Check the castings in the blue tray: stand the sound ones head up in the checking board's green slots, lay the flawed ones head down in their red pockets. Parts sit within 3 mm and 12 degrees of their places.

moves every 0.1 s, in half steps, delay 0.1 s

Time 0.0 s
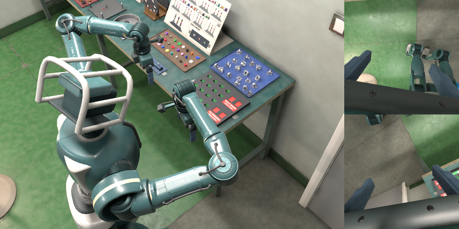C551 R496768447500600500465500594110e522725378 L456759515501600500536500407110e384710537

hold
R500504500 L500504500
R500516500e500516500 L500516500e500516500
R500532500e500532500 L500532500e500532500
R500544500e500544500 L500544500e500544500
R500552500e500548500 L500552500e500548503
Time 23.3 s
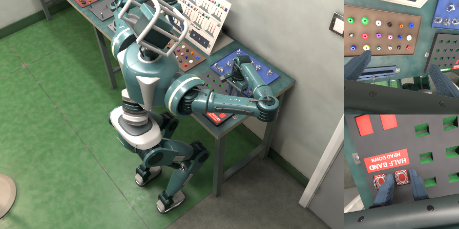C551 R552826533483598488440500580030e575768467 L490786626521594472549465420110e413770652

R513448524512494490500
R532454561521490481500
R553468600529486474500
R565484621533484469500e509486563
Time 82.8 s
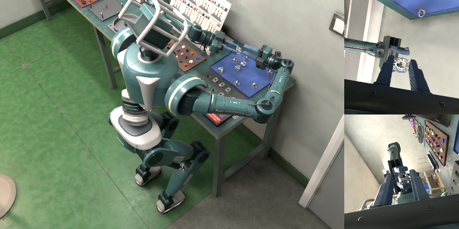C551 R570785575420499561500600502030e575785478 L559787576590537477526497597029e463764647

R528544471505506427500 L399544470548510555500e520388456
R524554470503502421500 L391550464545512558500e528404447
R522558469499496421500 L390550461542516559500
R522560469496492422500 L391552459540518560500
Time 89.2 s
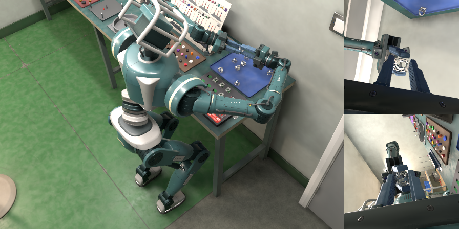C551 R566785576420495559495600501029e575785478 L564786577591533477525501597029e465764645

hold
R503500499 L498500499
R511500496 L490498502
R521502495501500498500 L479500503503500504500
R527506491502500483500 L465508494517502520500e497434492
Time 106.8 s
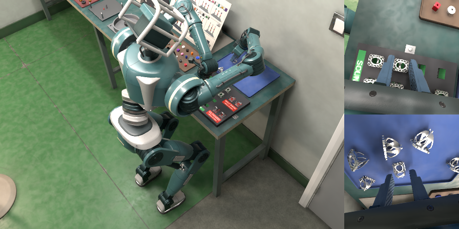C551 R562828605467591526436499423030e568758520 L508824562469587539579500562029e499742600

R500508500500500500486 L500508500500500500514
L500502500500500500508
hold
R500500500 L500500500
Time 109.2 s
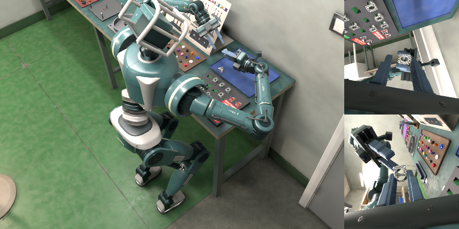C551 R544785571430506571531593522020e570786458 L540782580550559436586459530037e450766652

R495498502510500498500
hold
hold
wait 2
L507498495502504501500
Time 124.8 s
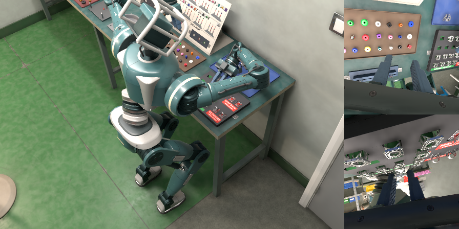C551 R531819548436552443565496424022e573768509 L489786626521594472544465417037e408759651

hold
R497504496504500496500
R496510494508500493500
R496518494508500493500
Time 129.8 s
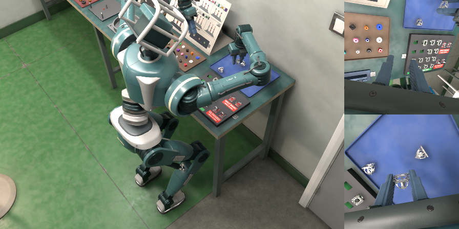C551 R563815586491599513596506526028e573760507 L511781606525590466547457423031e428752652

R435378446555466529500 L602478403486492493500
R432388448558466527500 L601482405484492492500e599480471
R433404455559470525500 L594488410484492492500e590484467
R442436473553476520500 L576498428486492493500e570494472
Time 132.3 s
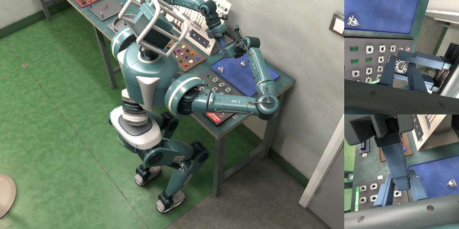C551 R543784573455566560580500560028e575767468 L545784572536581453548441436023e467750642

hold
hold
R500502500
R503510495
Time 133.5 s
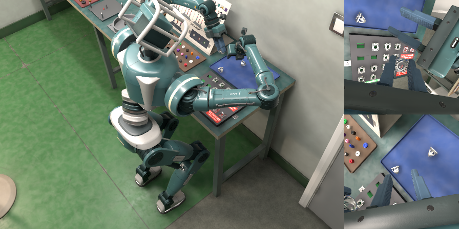C551 R558802581486585550599515503036e576762477 L541785571530586460552450431023e467747641

R567564562478588491500 L440606455543498530500e562464439
R562564560484586488500 L448610456538498528500e569482434
R554564554489580486500 L455608460533500523500
R538556537493566487500 L468590471527500518500
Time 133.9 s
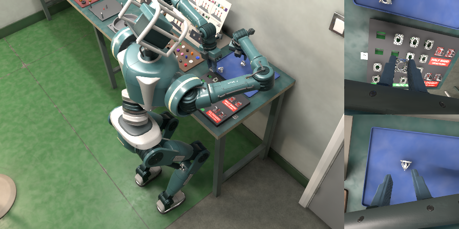C551 R572815593518592534582505443036e575758498 L529808562510599488560484422023e479740629

R522544522498548490500 L478568480520500514500
R511524510501528494500 L491536491512498508500
L497512496
L500502500500500500500
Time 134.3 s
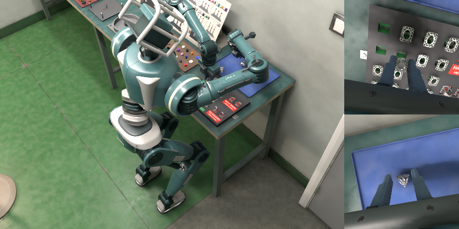C551 R576823597532591525562500421036e572760511 L526820558501600500562500421023e489742619

L500500500
hold
L501504498494500508500
R498502499 L501508498488500514500
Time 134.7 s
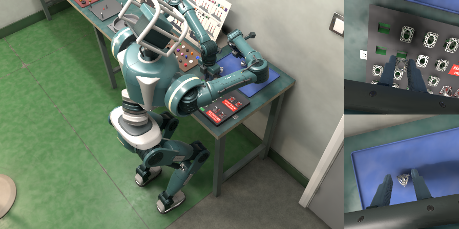C551 R576823597532591525562500421036e572760511 L526820558500600500561499421023e489743619

R499516502 L500518500489498513500
R499532502 L500526500494498508500
R500536500 L500530500
R500530500 L501528498
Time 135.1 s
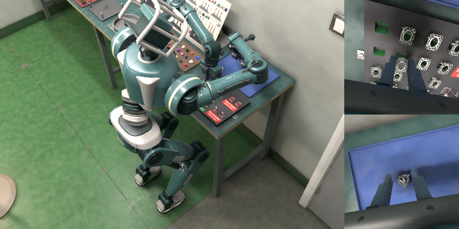C551 R576827598532591525562500421036e572762512 L526824558492599493562499422023e490748621

R500520500 L501518498
R500510500500502500487 L500510500500500500515
L500504500498500499508
hold
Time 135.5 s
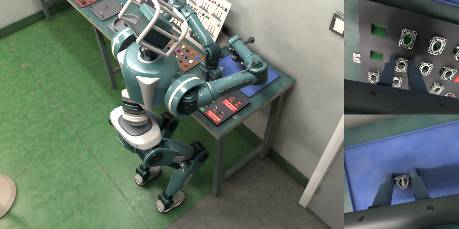C551 R576831598532591525561500421029e572765512 L526828558492599493562499422027e491750621

hold
L500498500
L500488500
L499476502
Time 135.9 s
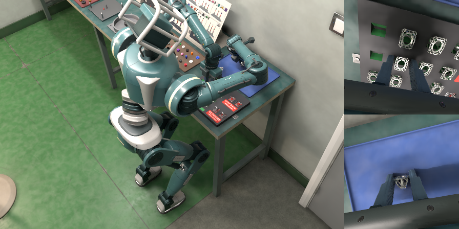C551 R576831598532591525561500421028e572765512 L526827558492599492562499422031e491751621

L503456504496500496500
L504438509487500489500e465470530
R500490500 L513410527473500478500
R500478500500498500500 L525390544461498467500
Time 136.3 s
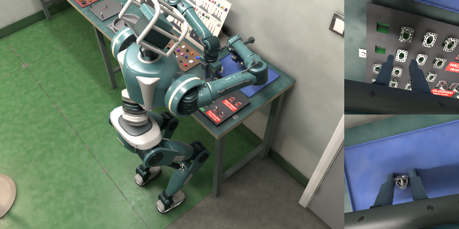C551 R576831597532591525561500421028e572765512 L527817559498599486562490422031e487747624

R498462499500490500500 L534378557452498458500
R494448495500480504500 L540376562449498455500
R478432480504460509500 L545386558447498454500e396546569
R465420467509438513500 L545404549449496455500
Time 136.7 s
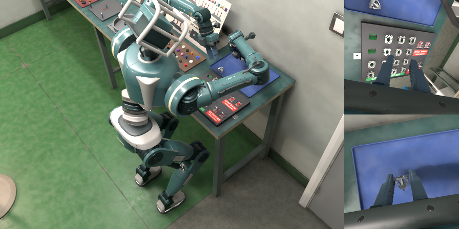C551 R575822597527592529569502428028e573761510 L534791572528584454553447434031e465749643

R451416455513424513500 L539436530459496462500
R443414449519420512500 L531470513470498471500
R438420445524422510500 L518492500484498483500
R435422446530422508500 L507498499
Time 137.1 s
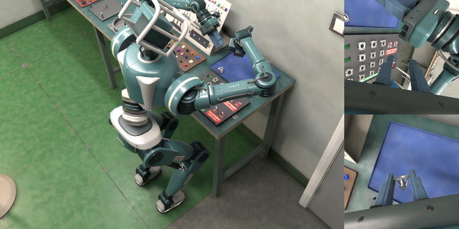C551 R564804587500588547596513474028e576758490 L541779577548560436537420452031e452759650

R435428447534424503500
R435432452539428502500
R438442458542432501500
R443454467543438499500e491532451
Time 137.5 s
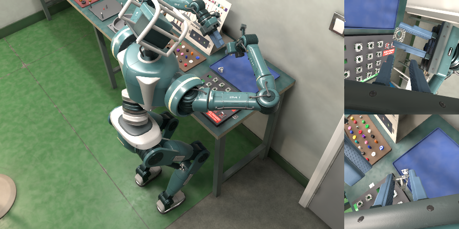C551 R551789576470574560594513530028e576763472 L541779577549559436536419453031e452761651

R455474482538452499500e495530470
R469490496530466499500e497524487
R483500503518482500500e498518499
hold
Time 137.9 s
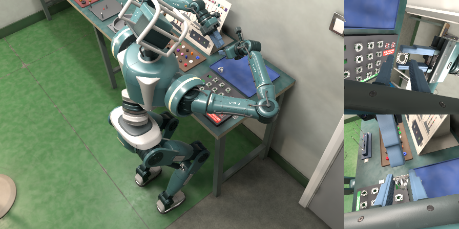C551 R543784573452559564580500560028e574769465 L541779577549559436536419453031e452761651

hold
R500500500500500500500 L500502500
L501502498
L508510488
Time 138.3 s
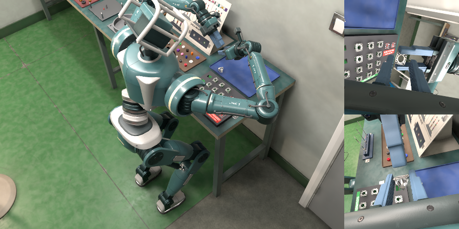C551 R542784573451558565579500561028e574770465 L541779577549559436536419453031e452761651

L513518478500502500500
L516522477
L514520480
L509512487
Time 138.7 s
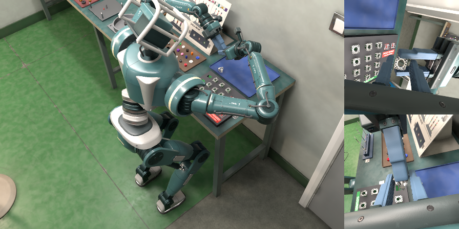C551 R542784573451558565579500561028e574770465 L544783573549559435535419453031e455761650

L504506491500500500488
hold
hold
hold
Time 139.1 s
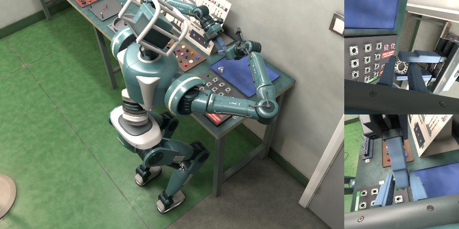C551 R542784573451558565579500561028e574770465 L545784572548559435536419453023e457762649

R500500500500500500515
R500500500500500500508 L500498500498500499495
hold
L500500500500500500500
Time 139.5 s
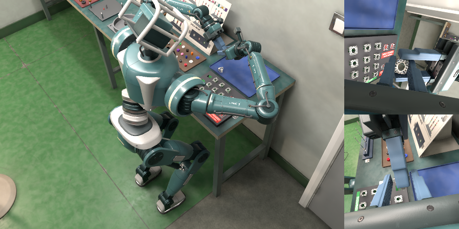C551 R542784573451558565580500561036e574770465 L545784572549558435535419454023e457762649

R501502498 L499500502
R505508494 L494494508
R512514484497500501500 L488490516504500504500
R524518461481508502500 L474514516524500519500
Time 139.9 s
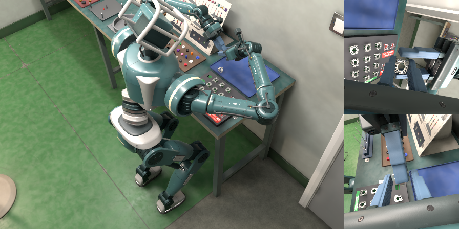C551 R543785572451558565579500561036e574771464 L544783573549559435536419453023e457762649

R536518436463520502500 L462548514548500535500
R548510408445534502500 L452582507559498543500e544426466
R554500386433544500500 L451602505562498546500e562432452
R556490378434550498500 L454612502560498545500
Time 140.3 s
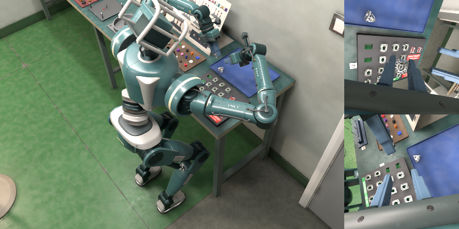C551 R551788557460575553589517543036e571767457 L536795575530586459553449432023e460752646

R555488380438550494500 L460612500557498542500
R544490399453540492500 L472594497547500532500
R533492425468530493500 L481572497535500524500
R518498460484516496500 L492538498518500513500
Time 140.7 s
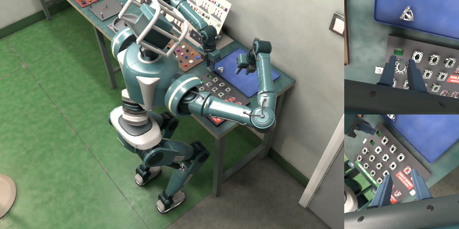C551 R561786534477592531597523505036e567762449 L529817574504600495562494421023e477745633

R507500486 L496514498
R501500498498500499500 L500502500
L500500500
L500502500
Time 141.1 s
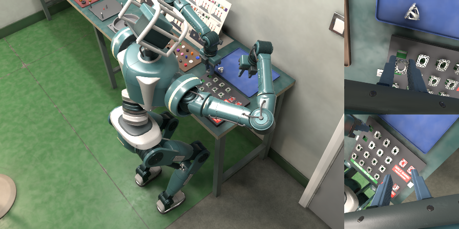C551 R563786531479594527598522499036e566761447 L528820574500600500562500421023e482746629

L500514500496498503500
L500528500496498504500
L502534501
L501530498499500502500
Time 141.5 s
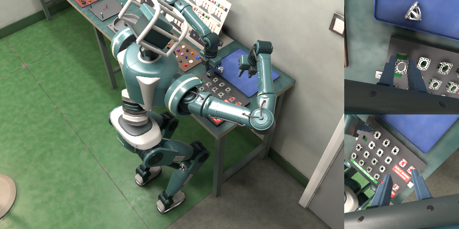C551 R563786531479594527598522499036e566761447 L528824574498600498563500422023e482748630

L501520498
L500510500500500500515
L499504502500500500508
hold
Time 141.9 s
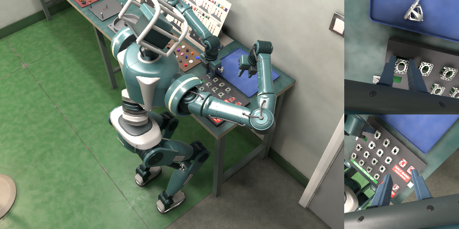C551 R563786531479594527598522499036e566761447 L528828574497600498562500422027e484751629

L500500500
R498502504 L500498500
R493512519498498499500e508494515 L500490500
R487524540496496496500e518488536 L500478500
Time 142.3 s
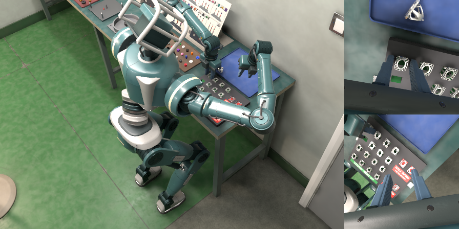C551 R563786531479594527598522499036e566761447 L528828574497600498563500422031e484751630

R478538567493492492500 L499464502498494499500
R471548586492490489500 L494452508496484498500e477472511
R466554595492490489500 L480440532494460495500e446462531
R466552595490490488500 L460434558490438493500e407460557
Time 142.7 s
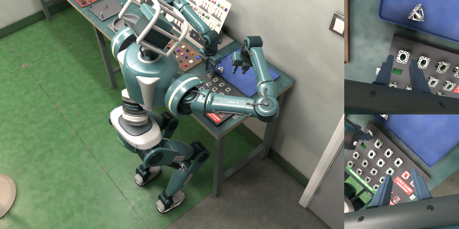C551 R558795546483596521599516504036e572759460 L527819576498600496569498427031e481747631

R466552595490490488500 L444434577486426493500e376470570
R468552596491488487500 L434438588482426496500e357482567
R468556596491488487500 L430442595483426498500
R469558594488488488500 L430446595482430500500
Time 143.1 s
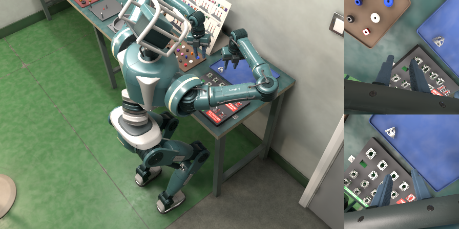C551 R551806566490599512599508511036e576759485 L515805592508599486595488472031e457740644

R471560586488488488500 L430448597481432502500
R474558579488488488500 L430450597481436502500
R482554558489490490500 L431450593482440505500
R488546537493492492500 L434452588481446506500e390530492
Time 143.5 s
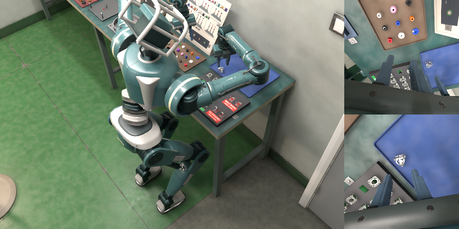C551 R545818584498600502598501519036e573761510 L500794612517596478597488522031e425745650

R496528516497494496500 L449460571484458505500
L463470553489472504500
R502500501500500500500 L480484530496486503500
L493494510499494502500
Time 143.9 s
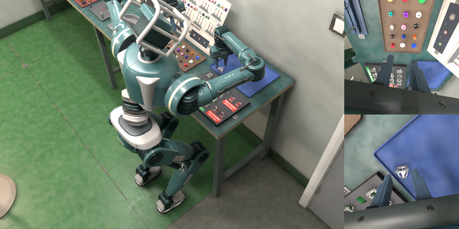C551 R544823587500600500597500523036e570764518 L490787625521594472588494548031e407751649

hold
hold
R502516496
R504530496502502501500
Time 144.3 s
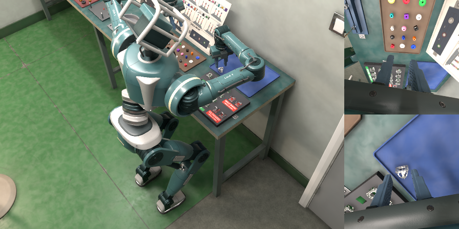C551 R544823587501600500597500522036e570764518 L490786626521594473587495549031e406751648

R504534497
R500528500
R500518500
R500508500500500500487
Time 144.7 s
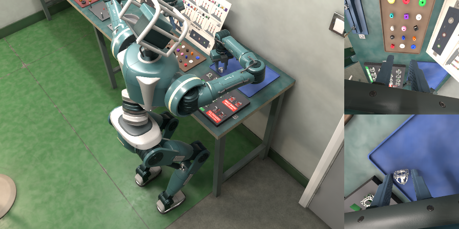C551 R544830587500600500598500522036e570767517 L490786626521594473587495549031e406751648

hold
hold
hold
L504498497500502500500
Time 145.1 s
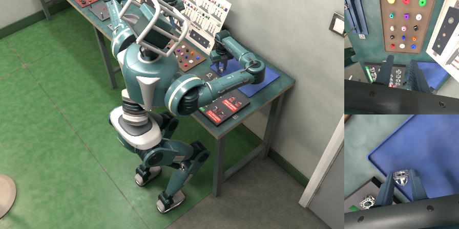C551 R544830587500600500598500521028e570768517 L490786626521594473587495549031e406751648

R500488500 L524494478501514494500
R500474500 L549490455502528487500
R501456498504496504500e504474487 L576484428503544481500
R502440492511492510500 L594478410504556475500
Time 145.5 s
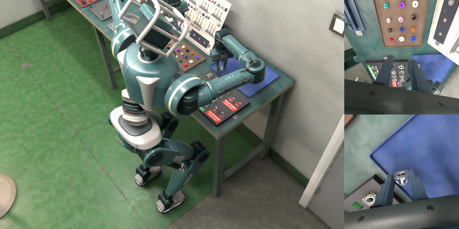C551 R544825587499600501597501522028e571765516 L499784617523593470594487532031e415747650

R504412478527484518500 L603474401506564470500e606458497
R505390462540476527500 L606474399506570465500e613466489
R504376451552470530500 L607474397508572462500e613478484
R503376448558468531500 L606476399509572460500e615490479
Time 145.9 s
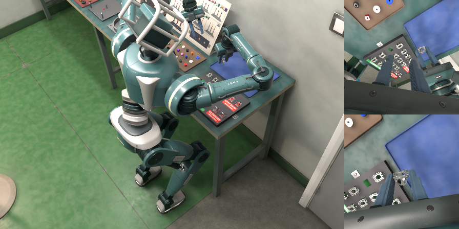C551 R545807581484596522593507536028e575762502 L518779599527589464594467490031e432741649

R500392451559470529500 L599482404510572458500e608500476
R498410459558474527500 L595488409511570456500e598510473
R493444479548480520500 L572500431511558461500e573516478
R491474496536486513500 L547508454508542470500
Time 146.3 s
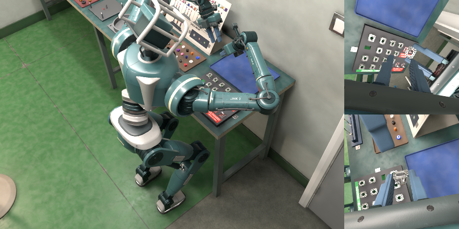C551 R545785571461575553583504556028e576767474 L538776580533583456564446445031e456740644

R492494503519492507500 L521508479504522482500
L508502493
R498500499502500501500 L500500500499502497500
hold
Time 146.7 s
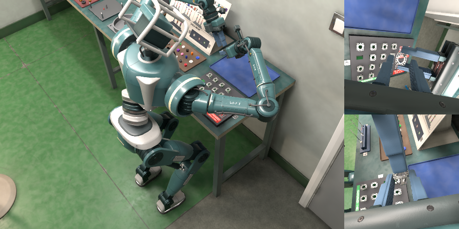C551 R544784571455566559580500561028e575771468 L543777575536581454549442435031e462742642

hold
L504512491
L509524482
L510528480
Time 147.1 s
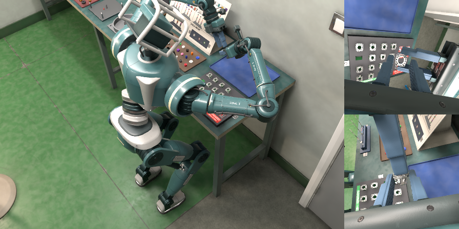C551 R544784571455566560580500560028e575771468 L543779574536581453549441435031e462743642

L510524485
L505516489
L504508497499500502488
hold
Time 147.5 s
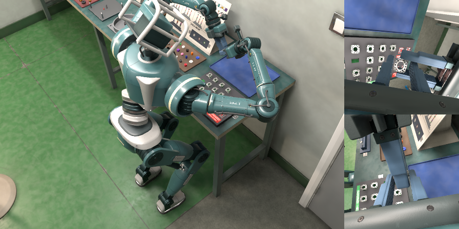C551 R544784571455566560580500560028e575771468 L545783572535581453549441435031e466745641

L500500500500500500500
hold
R499500502500500500515
R499500502500500500508 L500500500500500500495
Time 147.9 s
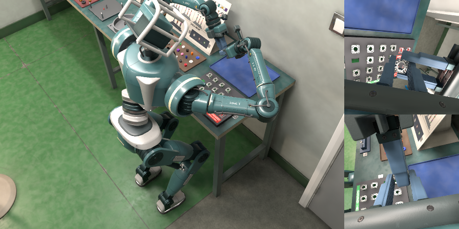C551 R544784571455566560580500560028e575771468 L545783572535581453549442436023e466745641

hold
L500500500
R501502498 L500498500
R505510494 L497490505
R510520485497502501500 L487490509504500502500
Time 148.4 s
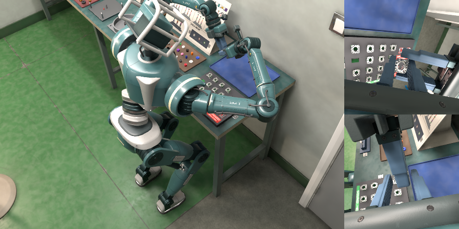C551 R544784571455566560580500560036e575771468 L545783572535581453549442436023e466745641

R520526465483512503500 L460520505520500514500
R532526440465524503500 L432558498538498528500e510456476
R545510409449538504500 L420590489544498533500e524456465
R552496385442550505500 L421606483540498531500e537470461
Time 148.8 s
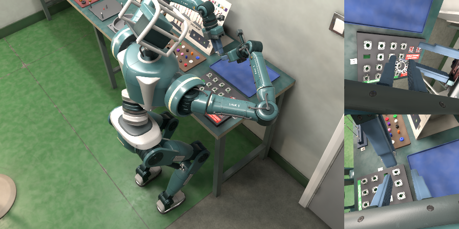C551 R548789564459573555585508553036e573770462 L537788572527590465555456429023e466740639

R554488377444552501500 L428612482538498528500e551486456
R552484383450550497500 L439606483533498523500e558494451
R543486405462540497500 L457590488526500520500e554500453
R529490432473526496500 L473566491519500516500e546508462
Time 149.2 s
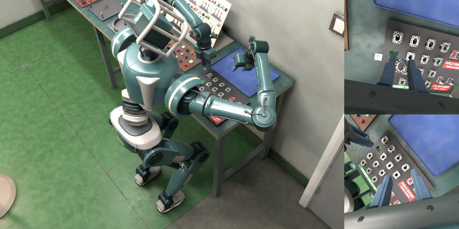C551 R559787540474590536596523513036e568764451 L522811568507599491562489422023e475736630

R516496463486512497500 L488536496
R506498487494504499500 L496512498504500502500
hold
hold
